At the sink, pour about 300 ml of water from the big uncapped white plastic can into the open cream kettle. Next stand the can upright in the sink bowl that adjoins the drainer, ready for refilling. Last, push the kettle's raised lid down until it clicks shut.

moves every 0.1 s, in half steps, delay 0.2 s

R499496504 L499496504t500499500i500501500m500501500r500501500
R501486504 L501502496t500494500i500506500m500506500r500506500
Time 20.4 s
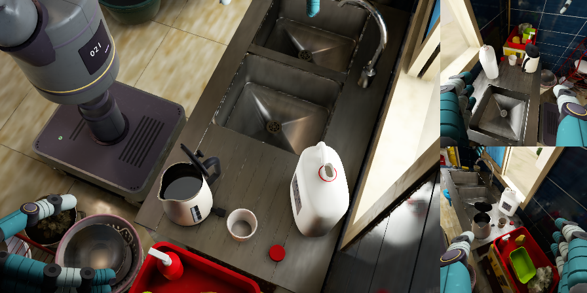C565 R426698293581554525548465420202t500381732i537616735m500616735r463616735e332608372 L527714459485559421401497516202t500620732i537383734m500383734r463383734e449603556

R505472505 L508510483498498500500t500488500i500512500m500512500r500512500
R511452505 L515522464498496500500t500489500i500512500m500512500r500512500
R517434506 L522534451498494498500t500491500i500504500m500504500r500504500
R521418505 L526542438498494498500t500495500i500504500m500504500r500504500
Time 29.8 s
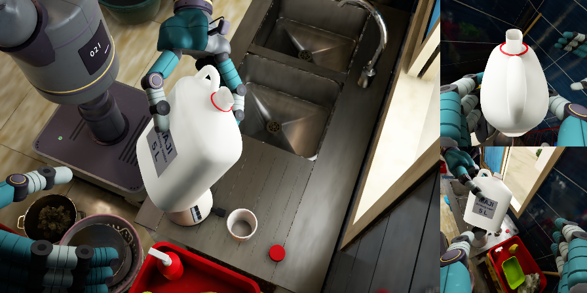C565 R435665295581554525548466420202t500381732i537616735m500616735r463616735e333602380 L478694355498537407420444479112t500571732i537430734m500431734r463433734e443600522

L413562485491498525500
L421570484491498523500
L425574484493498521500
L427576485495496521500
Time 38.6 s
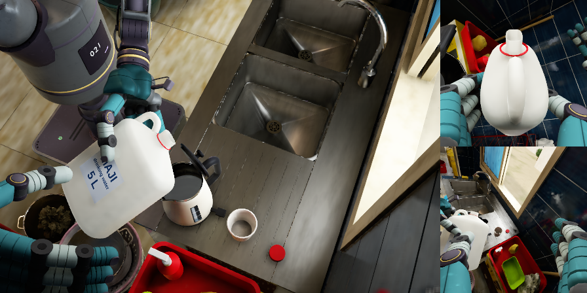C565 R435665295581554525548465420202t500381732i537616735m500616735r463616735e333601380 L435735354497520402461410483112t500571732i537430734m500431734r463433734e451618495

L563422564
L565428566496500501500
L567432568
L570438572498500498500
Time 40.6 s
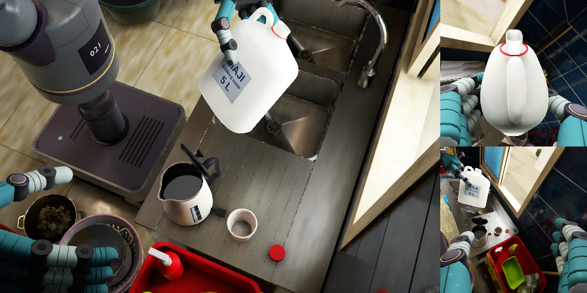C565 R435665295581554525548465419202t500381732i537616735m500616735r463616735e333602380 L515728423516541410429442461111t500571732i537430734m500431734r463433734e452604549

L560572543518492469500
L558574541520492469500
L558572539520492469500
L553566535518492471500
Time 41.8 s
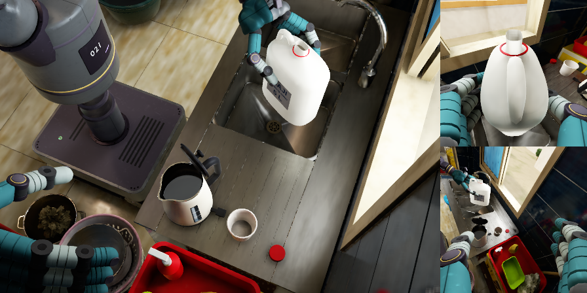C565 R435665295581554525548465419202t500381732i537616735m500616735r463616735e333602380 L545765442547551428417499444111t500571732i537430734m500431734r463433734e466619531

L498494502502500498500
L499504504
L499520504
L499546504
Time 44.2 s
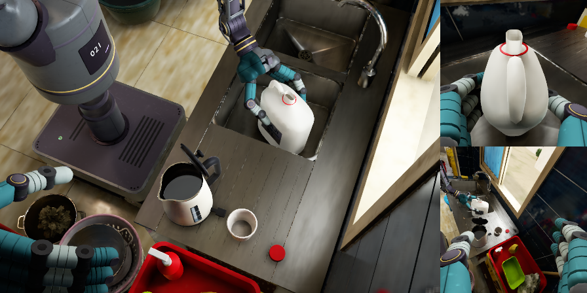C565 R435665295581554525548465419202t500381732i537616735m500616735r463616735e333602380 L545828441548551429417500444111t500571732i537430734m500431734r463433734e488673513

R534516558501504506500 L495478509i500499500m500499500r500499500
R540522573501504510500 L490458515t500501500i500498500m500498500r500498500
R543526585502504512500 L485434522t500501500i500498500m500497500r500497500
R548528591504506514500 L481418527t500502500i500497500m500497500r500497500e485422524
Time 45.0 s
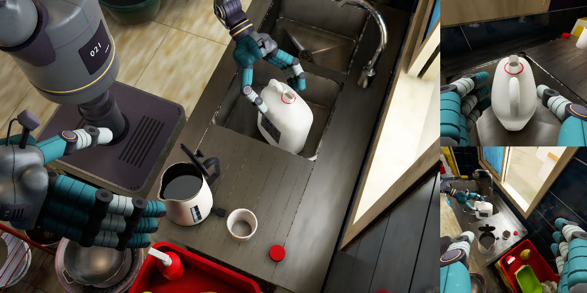C565 R450676320576561523547474416202t500381732i537616735m500616735r463616735e331592394 L541810447549551430418501443121t500576732i537425735m500426735r463428734e484655518

R550532592504504512500 L471400540i500495500
R548536592502504512500 L469404542t500503500
R544540591502504512500 L471412542
R540544592504504512500 L475424538
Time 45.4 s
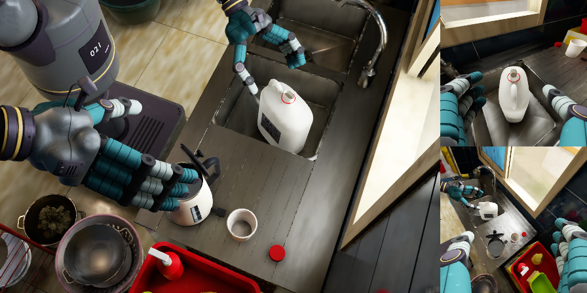C565 R462684339571567522545481413202t500381732i537616735m500616735r463616735e331589400 L535788455549551430418502443153t500592732i537410735m500411735r463411735e475634526

R534550590504504512500 L480444529
R530554589501504510500 L484462520
R526558587501504510500 L491480511
R519564584503504510500
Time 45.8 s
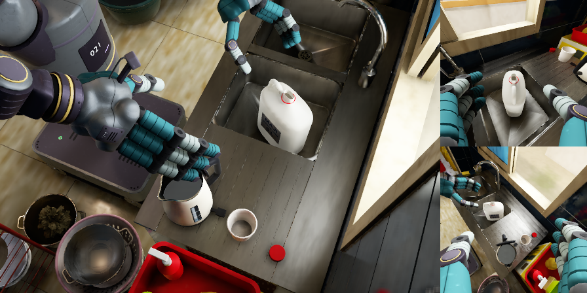C565 R470693356566572522544487411202t500381732i537616735m500616735r463616735e332587402 L530773462549551430418501443154t500593732i537410735m500410735r463410735e466619535

R513568581503504510500
R507570582503502508500
R500574579503502508500
R496576575503502508500
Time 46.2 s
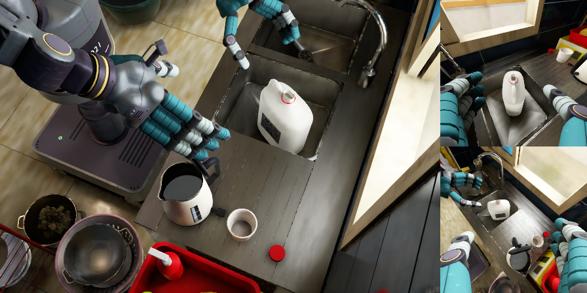C565 R476710377561577521541493409202t500381732i537616735m500616735r463616735e336588402 L529770464549551429417501444154t500593732i537410735m500410735r463410735e464617537

R493578571503502508500
R491580568501502508500
R488574564501502506500
R489562556503502506500
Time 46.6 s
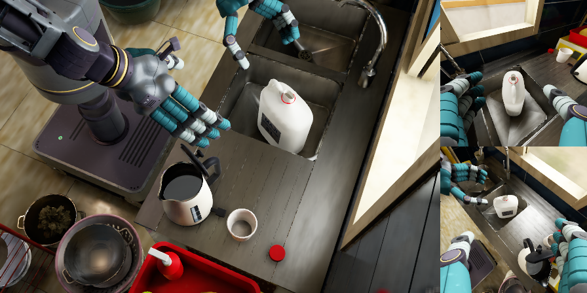C565 R476727393557579521539497408202t500381732i537616735m500616735r463616735e342589400 L529770464548551429417501444154t500593732i537410735m500410735r463410735e464617537

R491546541503502506500
R493530527
R494514515
hold
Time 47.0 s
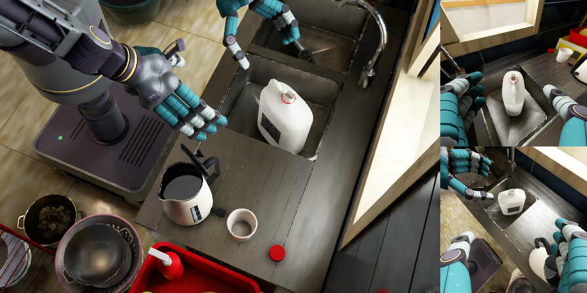C565 R475741404554581521537499407202t500381732i537616735m500616735r463616735e349591397 L529770464548551429417501444154t500593732i537410735m500410735r463410735e464617537

hold
hold
hold
hold
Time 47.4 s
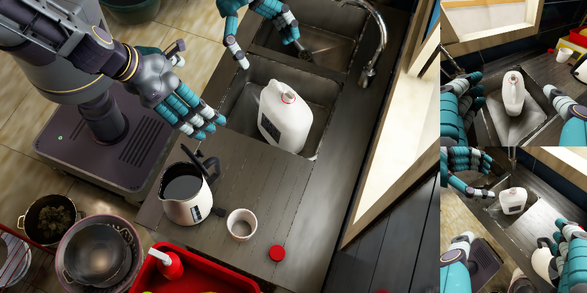C565 R474744406553582521537500407202t500381732i537616735m500616735r463616735e350592396 L529770464548551429417501444154t500593732i537410735m500410735r463410735e464617537

R498498500
R496498499 L498498498
hold
hold
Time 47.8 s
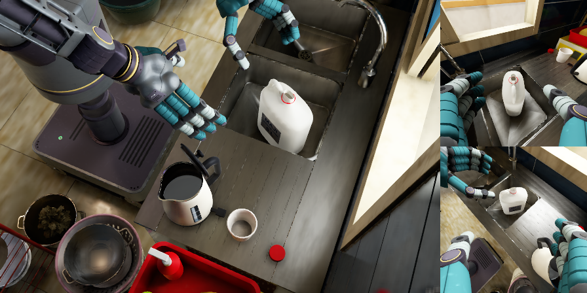C565 R474744406553582521537500407202t500381732i537616735m500616735r463616735e350592396 L529770464548551429417501444154t500593732i537410735m500410735r463410735e465617537

hold
R485494490
R467494478
R451494464
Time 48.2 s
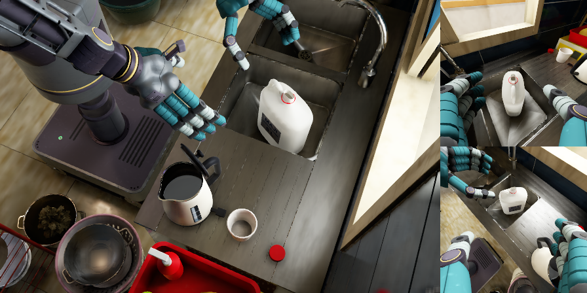C565 R474744406553582521537500407202t500381732i537616735m500616735r463616735e350592396 L529770464548551429417501444154t500593732i537410735m500410735r463410735e465617537

R442500455 L496494501
R437512454
R440524455
R446538461
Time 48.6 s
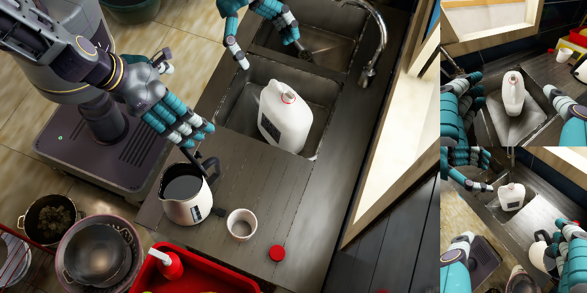C565 R465744399554582521537499407202t500381732i537616735m500616735r463616735e343591396 L529770464548551429417501444154t500593732i537410735m500410735r463410735e465617537

R455544466
R467544478
R478538487 L498498502
R490532497
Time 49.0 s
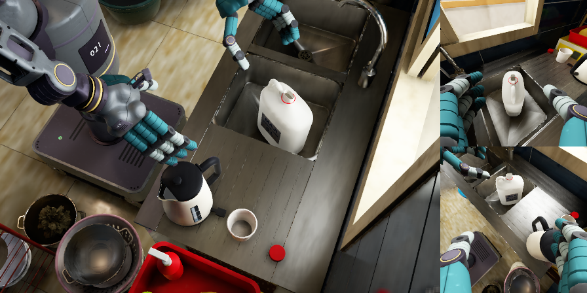C565 R455750390554582521538499407202t500381732i537616735m500616735r463616735e339594391 L529770464548551429417501444154t500593732i537410735m500410735r463410735e465617537

R494530503
R496526503
R498522502
R496514503
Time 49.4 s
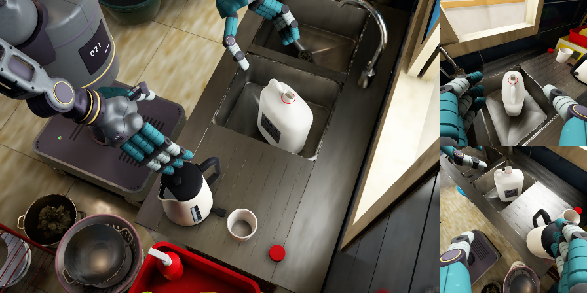C565 R451759388553582522538500407202t500381732i537616735m500616735r463616735e341598385 L529770464548551429417501444154t500593732i537410735m500410735r463410735e465617537

hold
Rr500497501
hold
hold
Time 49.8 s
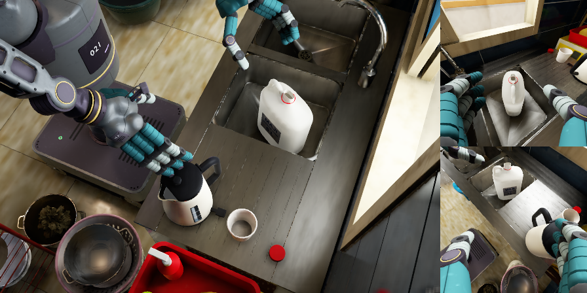C565 R451762388554582519538496407202t500381732i537616735m500616735r463619734e340600383 L529770464548551429417501444154t500593732i537410735m500410735r463410735e465617537

Rr500497502
R498500502
R500488502r500496502
R498470502
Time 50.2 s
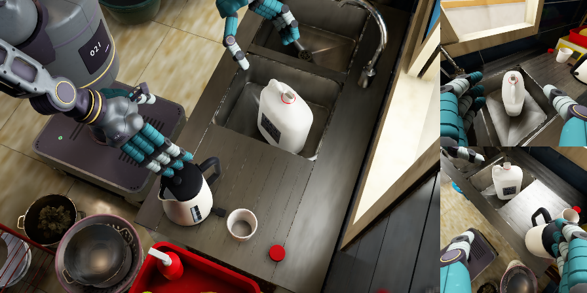C565 R451762387554582518538496407202t500381732i537616735m500616735r463618734e341599383 L529770464548551429417501444154t500593732i537410735m500410735r463410735e465617537

R494446501
R488428498r500501499
R477416493
R466414490r500502499 L498496502
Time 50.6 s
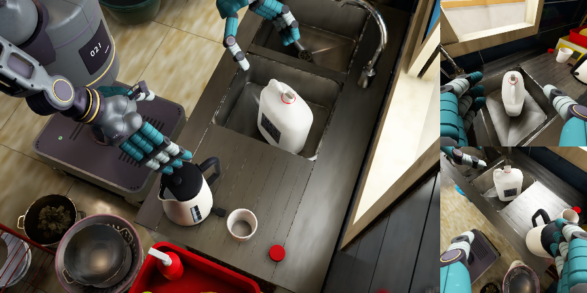C565 R451756387554582521537499407202t500381732i537616735m500616735r463615736e339596388 L529770463548551429417501444154t500593732i537410735m500410735r463410735e465617537

R462424487
R462440487
R468458488
R479470493
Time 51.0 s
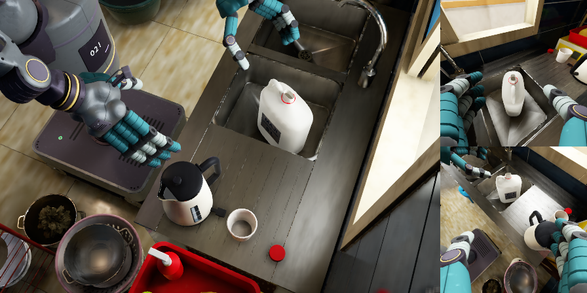C565 R444739385554582520537499407202t500381732i537616735m500616735r463616735e329587403 L529770464548551429417501444154t500593732i537410735m500410735r463410735e465617537

R490484497
R494494501
R498498500
hold
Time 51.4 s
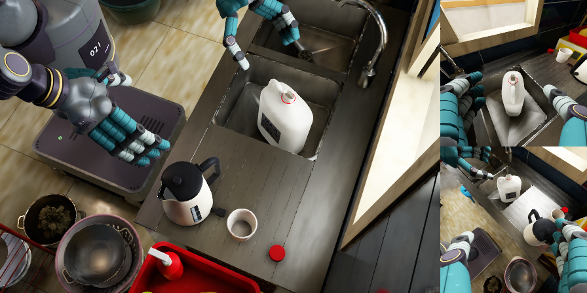C565 R439733383554582521537499407202t500381732i537616735m500616735r463617735e324585409 L529770463548551429417501444154t500593732i537410735m500410735r463410735e465617537

hold
hold
R498496502
hold
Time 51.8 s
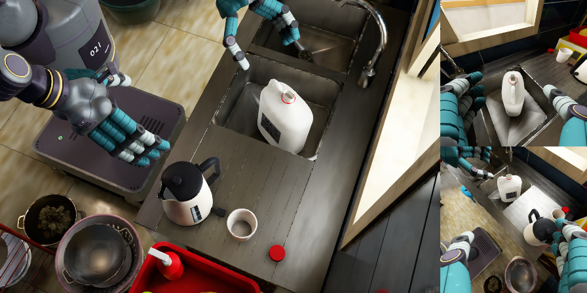C565 R439733383553582521537500407202t500381732i537616735m500616735r463617735e324585409 L529770463548551429417501444154t500593732i537410735m500410735r463410735e465617537

hold
hold
hold
hold
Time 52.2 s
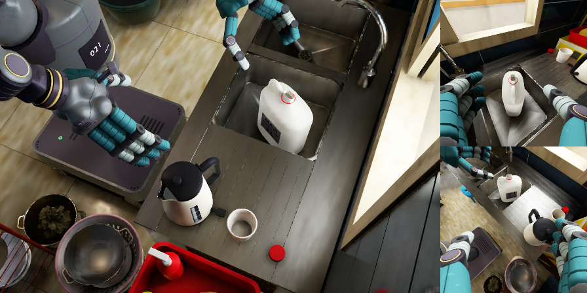C565 R439733383553582521537500407202t500381732i537616735m500616735r463617735e324585409 L529770464548551429417501444154t500593732i537410735m500410735r463410735e465617537

hold
hold
hold
hold
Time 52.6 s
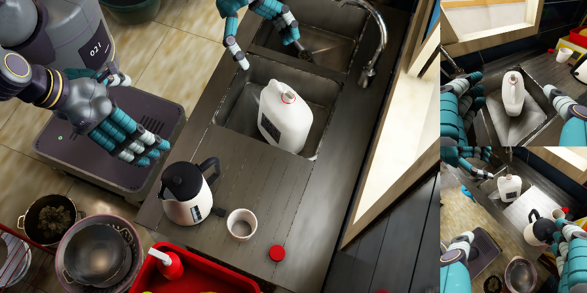C565 R439733383553582521537500407202t500381732i537616735m500616735r463617735e324585409 L529770464548551429417501444154t500593732i537410735m500410735r463410735e465617537

hold
hold
hold
hold
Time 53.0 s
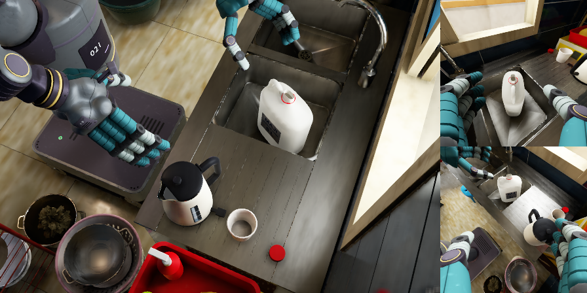C565 R439733383553582521537500407202t500381732i537616735m500616735r463617735e324585409 L529770464548551429417501444154t500593732i537410735m500410735r463410735e465617537

done
